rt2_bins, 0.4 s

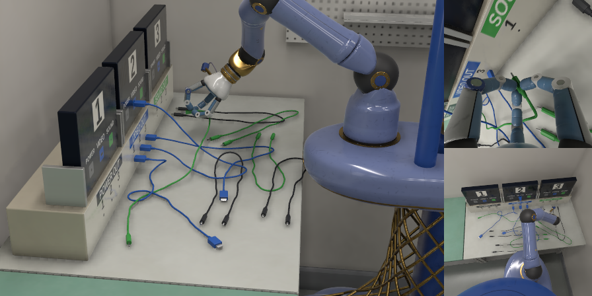R 565 -184 879, 70 18 -70, -68 -17 -72, 8, tips 0 -11 131, 12 6 132, -12 4 131. Base. Camera 262 1689 1645, 10 -90 -42, -99 -11 1

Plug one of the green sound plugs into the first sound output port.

0 171 96 101 129 123 85 255 128 128 128 129 128 129 128 128 128 128 128 128
